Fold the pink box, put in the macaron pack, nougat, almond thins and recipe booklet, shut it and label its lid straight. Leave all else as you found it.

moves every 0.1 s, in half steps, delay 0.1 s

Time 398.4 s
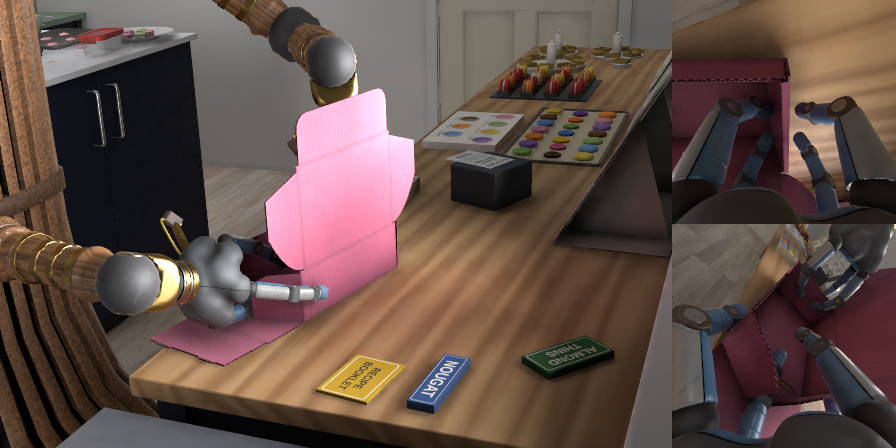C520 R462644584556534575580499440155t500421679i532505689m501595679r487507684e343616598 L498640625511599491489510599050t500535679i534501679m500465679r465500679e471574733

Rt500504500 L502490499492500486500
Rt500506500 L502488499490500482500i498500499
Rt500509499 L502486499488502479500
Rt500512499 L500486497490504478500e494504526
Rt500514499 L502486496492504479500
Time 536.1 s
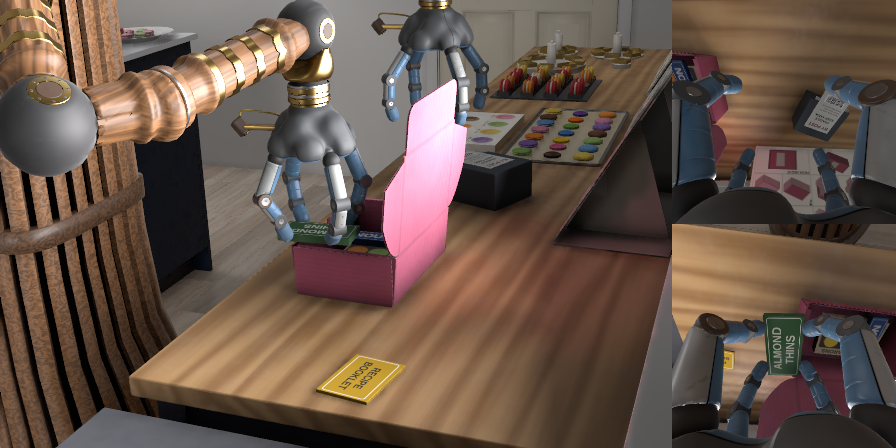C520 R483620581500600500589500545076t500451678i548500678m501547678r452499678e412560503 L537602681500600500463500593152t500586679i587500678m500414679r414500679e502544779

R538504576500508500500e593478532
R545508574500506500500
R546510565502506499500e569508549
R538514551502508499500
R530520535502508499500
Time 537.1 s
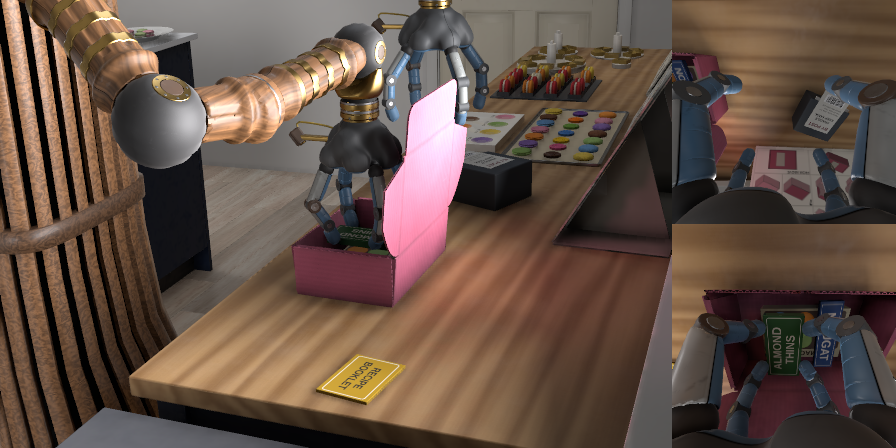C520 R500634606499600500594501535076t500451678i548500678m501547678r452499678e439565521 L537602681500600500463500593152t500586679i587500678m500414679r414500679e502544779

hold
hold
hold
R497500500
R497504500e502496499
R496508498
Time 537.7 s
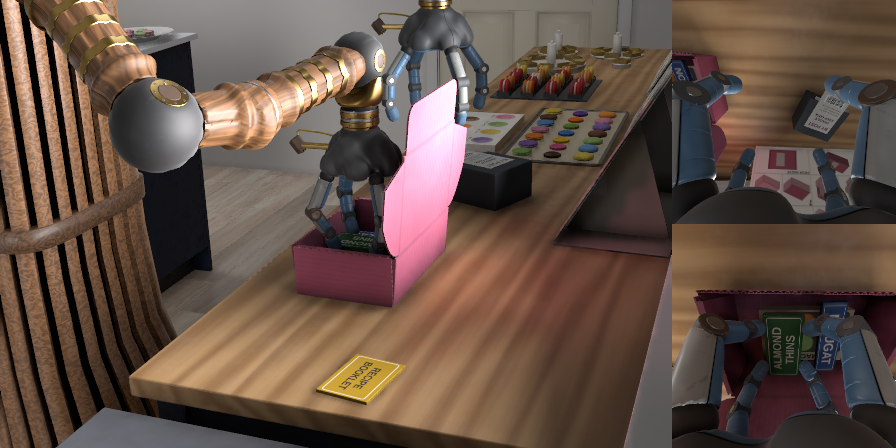C520 R500636606500600500593500535076t500451678i548500678m501547678r452499678e438566522 L537602681500600500463500593152t500586679i587500678m500414679r414500679e502544779

R496508498
R498508497
R498508497
R496508498
R497508500
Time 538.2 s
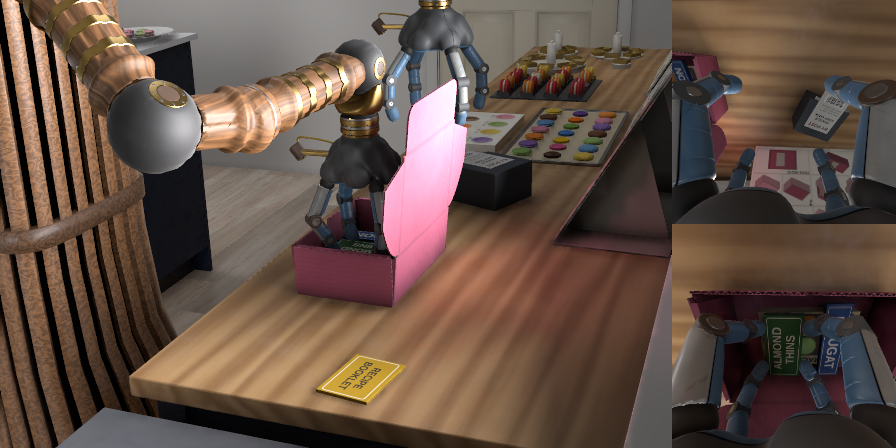C520 R500639605500600500593500536076t500451678i548500678m501547678r452499678e438566522 L537602681500600500463500593152t500586679i587500678m500414679r414500679e502544779

R497510500
R497510500
R497510500
R500512500
R497496500
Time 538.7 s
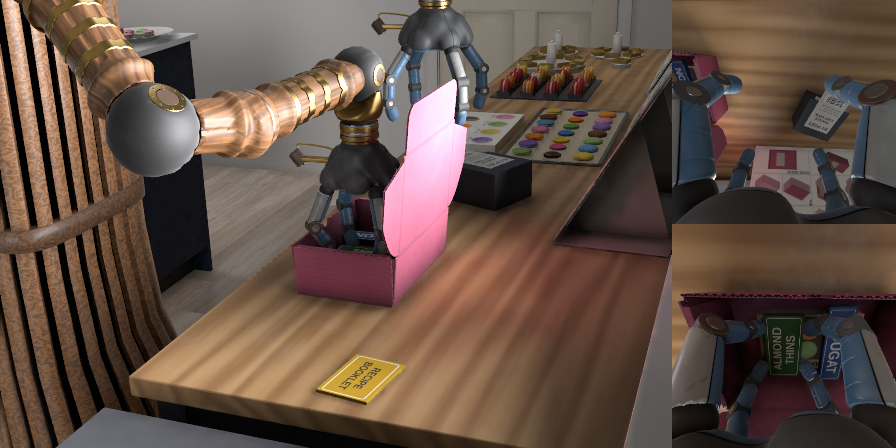C520 R500641605500600500593500536076t500451678i548500678m501547678r452499678e437568522 L537602681500600500463500593152t500586679i587500678m500414679r414500679e502544779

hold
R499500498
hold
hold
hold
Rt500504499i495496499m496495499r505504499
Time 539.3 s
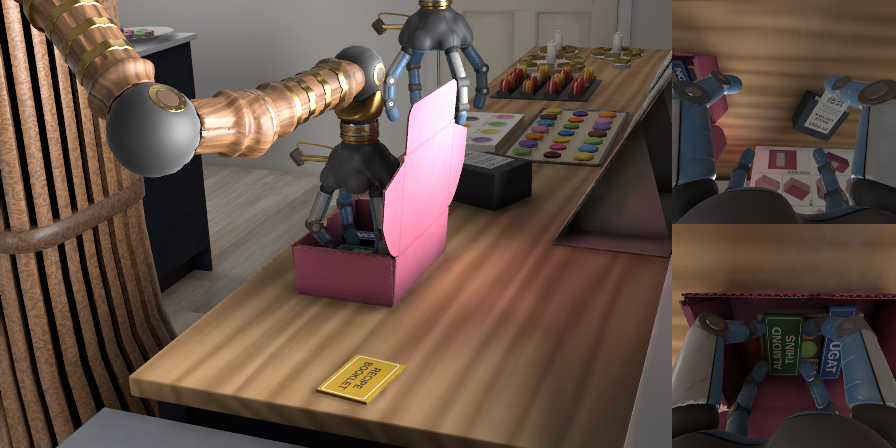C520 R500641605500600500593500535076t500451678i548500678m500547678r452499678e437568522 L537602681500600500463500593152t500586679i587500678m500414679r414500679e502544779

Rt500501500i499500500m500499500r501500500
Rt500499500i501500500m500501500r499500500
Rt500498500i501500500m500502500r498500500
Rt500498500i502499500m499502500r497501500
Rt500497500i503499500m499503500r497501500
Rt500492500i509499500m499510500r492501500
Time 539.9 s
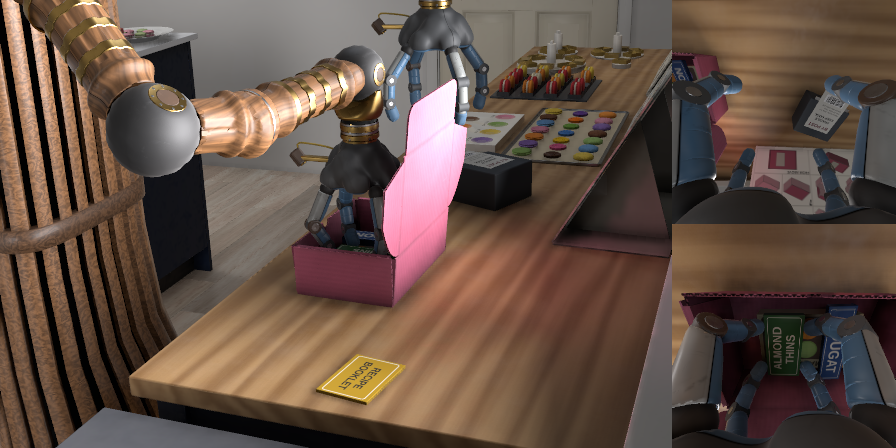C520 R500641605500600500593500535081t500449678i550501679m501549678r449499678e437568522 L537602681500600500463500593152t500586679i587500678m500414679r414500679e502544779

Ri508499500m499509500
Rr494501500
Rr497501500
Rr499501500
Rr500500501
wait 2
R497492500
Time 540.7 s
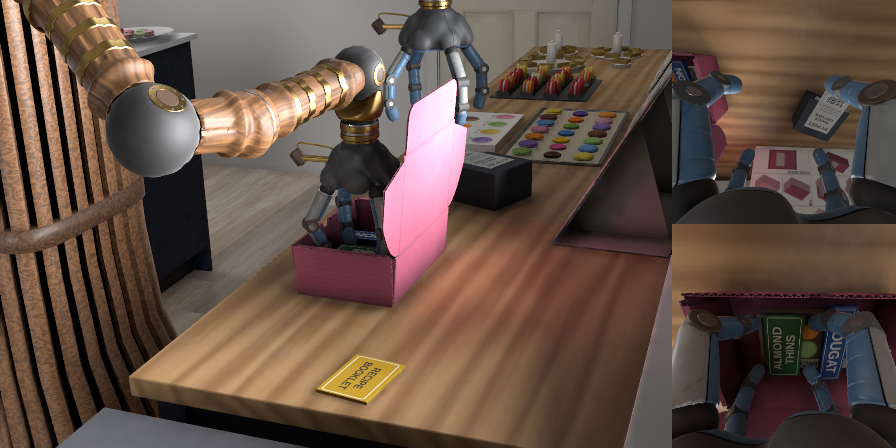C520 R500641605500600500593500535098t500441678i559500679m500559678r441500679e437568522 L537602681500600500463500593152t500586679i587500678m500414679r414500679e502544779

R497476500
R496462501
R495454503
R489448498
R478440479500502500500e493476476
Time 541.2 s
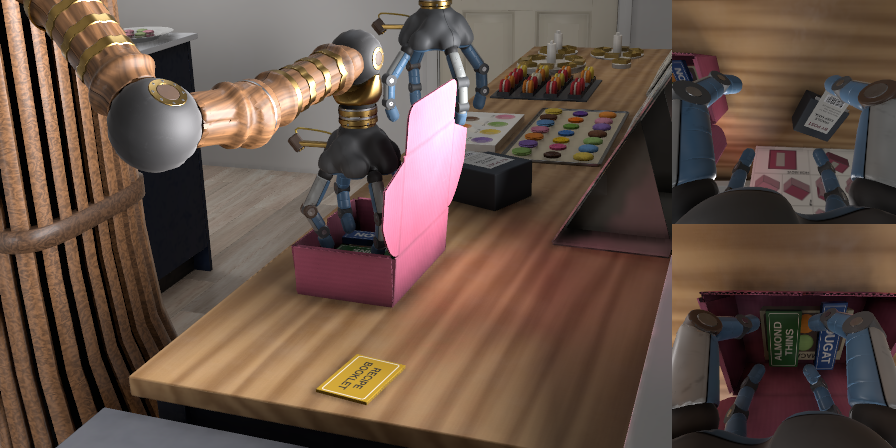C520 R500633606500600500594500535098t500441678i559500679m500559678r442500679e438566521 L537602681500600500463500593152t500586679i587500678m500414679r414500679e502544779

R471446462
R466470451500502500500
R462490446500504500500
R460496443
R459496438e442488460
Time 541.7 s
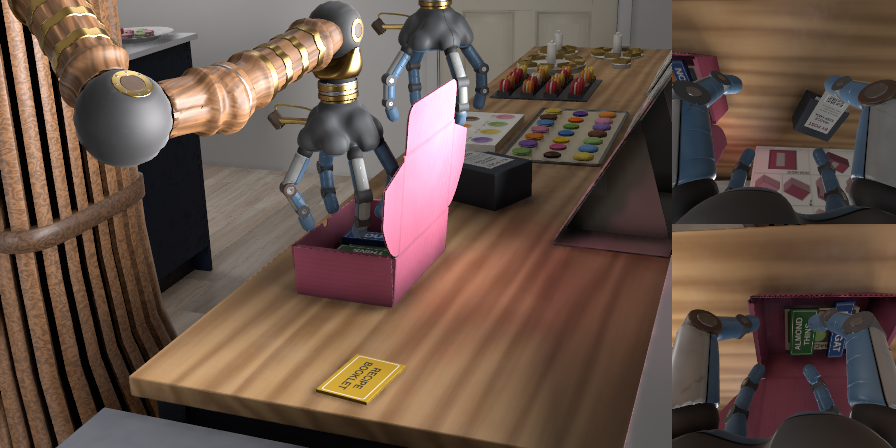C520 R492623596501600500594499533098t500441678i559500679m500559678r442500679e429562512 L537602681500600500463500593152t500586679i587500678m500414679r414500679e502544779

R463498433500502503500
R468498430500504503500
R472500432500504500500
R477500433e442480470
R482500429498502501500
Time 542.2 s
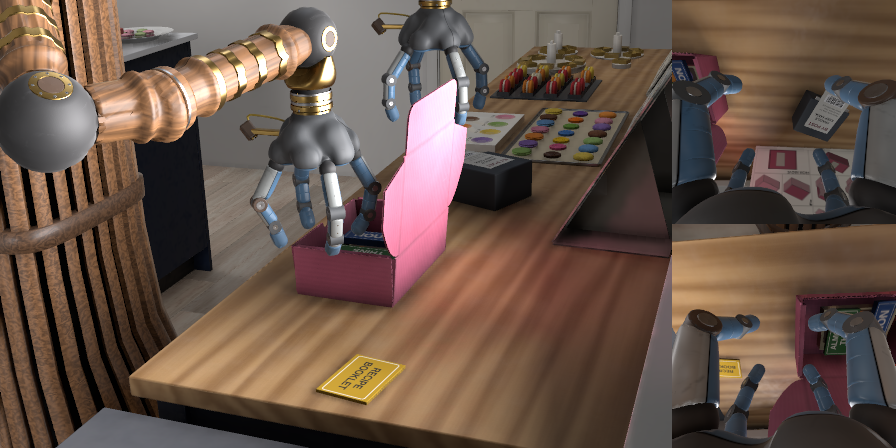C520 R483623577501600501595499531098t500441678i559500679m500559678r442500679e410559502 L537602681500600500463500593152t500586679i587500678m500414679r414500679e502544779

R487504426500504503500
R490508424
R492512423500504500500
R496516425
R497518426499502498500e465484488
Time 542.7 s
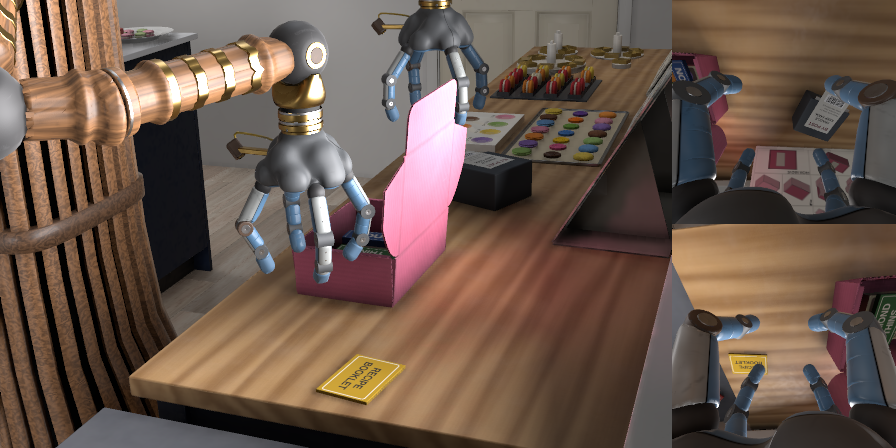C520 R480624557500600501596500528098t500441678i559500679m500559678r442500679e395554495 L537602681500600500463500593152t500586679i587500678m500414679r414500679e502544779

R499516432499504498500
R501514436
R507514441500502500500
R515520445498502501500
R525526448
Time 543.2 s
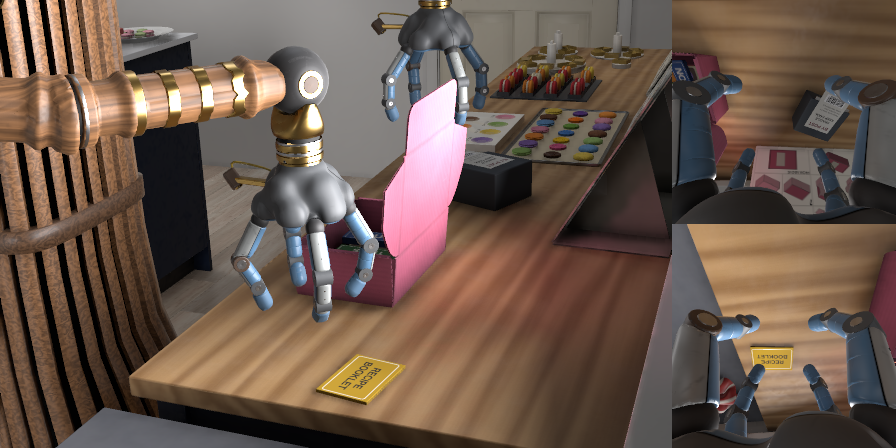C520 R480629538500600501597500526098t500441678i559500679m500559678r442500679e386551493 L537602681500600500463500593152t500586679i587500678m500414679r414500679e502544779

R533530453499502498500
R539530455
R537526462499502498500e529500504
R529520472
R520512483
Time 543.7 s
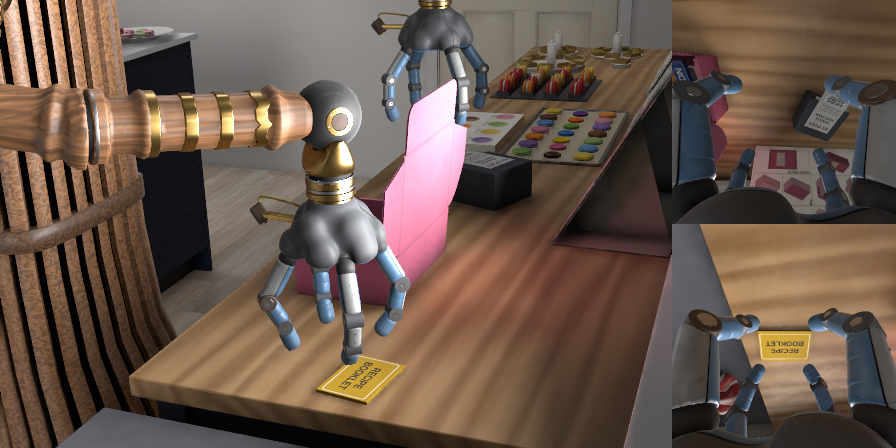C520 R490638524500600501597500524098t500441678i559500679m500559678r442500679e391552494 L537602681500600500463500593152t500586679i587500678m500414679r414500679e502544779

R508504494
hold
R498498501
hold
R501500502t500494500i506500500m500506500r494500500
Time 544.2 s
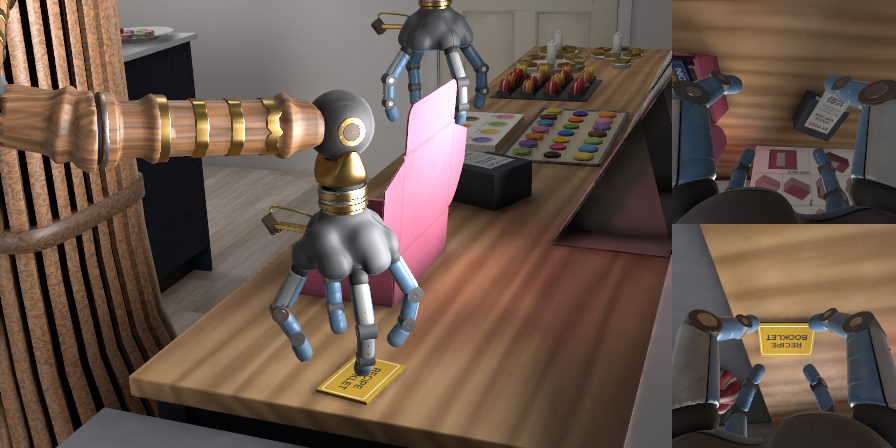C520 R493639522500600500597500524098t500441678i559500679m500559678r442500679e393552494 L537602681500600500463500593152t500586679i587500678m500414679r414500679e502544779

R504502499t500489500i511500500m500511500r488500500
R508506497t500485500i515500500m500515500r484500500
R510510498
R509514499
R506518498
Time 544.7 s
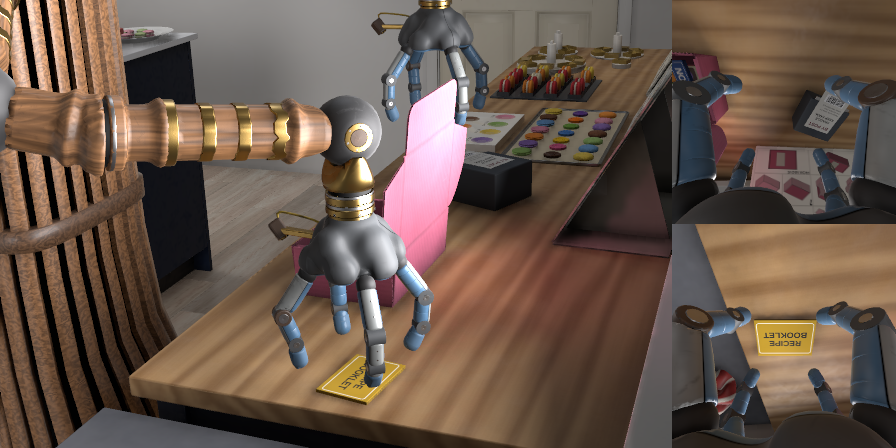C520 R495642522500600500597500524128t500426678i573500679m500573679r426500679e395553495 L537602681500600500463500593152t500586679i587500678m500414679r414500679e502544779

R503520498
R500520500
R498518501
R499514498
R499508498
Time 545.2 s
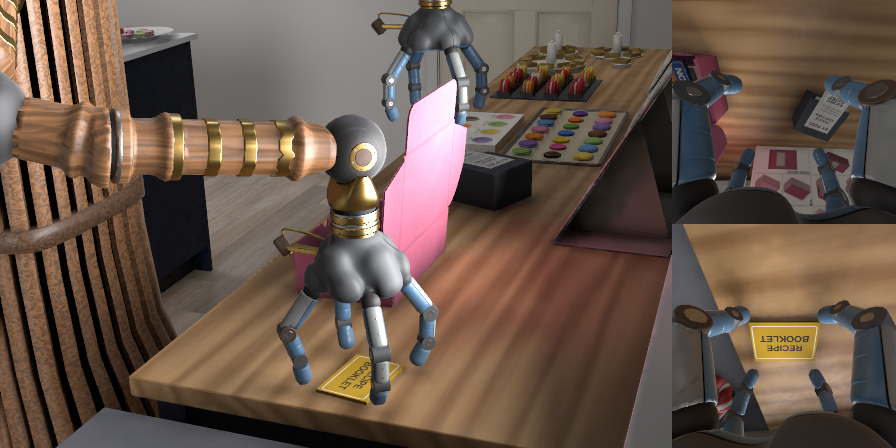C520 R496647521500600500597500524129t500425678i574500679m500574678r425500679e396556496 L537602681500600500463500593152t500586679i587500678m500414679r414500679e502544779

R498502501
hold
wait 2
R494500502
R491500504
R492500506
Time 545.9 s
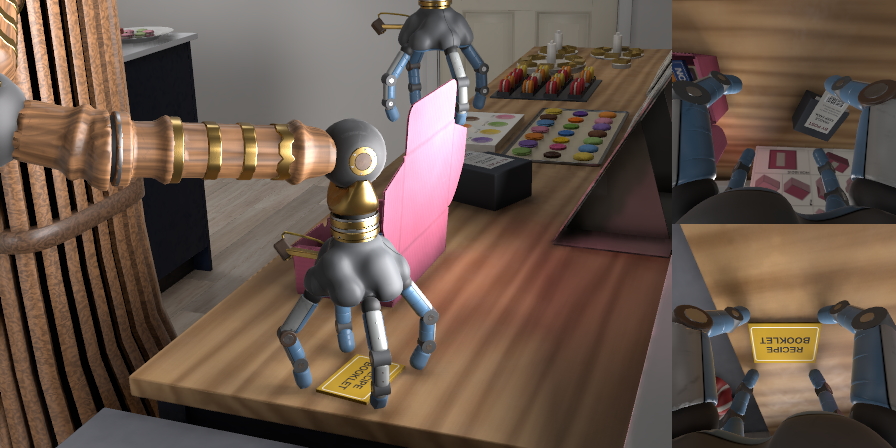C520 R496648521500600500597500524129t500425678i574500679m500574678r425500679e396556497 L537602681500600500463500593152t500586679i587500678m500414679r414500679e502544779

R493500505
hold
hold
hold
Rt500506500i495500500m500495500r505500500
hold
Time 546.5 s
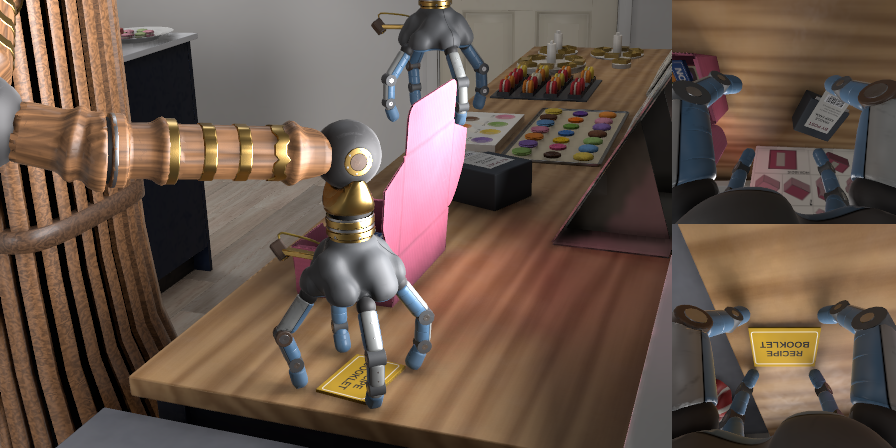C520 R495648522500600500597500524129t500425678i574500679m500574678r425500679e395557497 L537602681500600500463500593152t500586679i587500678m500414679r414500679e502544779

Ri495500500m500495500r505500500
Rt500505500i495500500m500495500r505500500
Rt500505500i495500500m500495500r505500500
Ri495500500m500495500r505500500
Rt500504500i495500500m500495500r505500500
Rt500504500i495500500m500495500r505500500
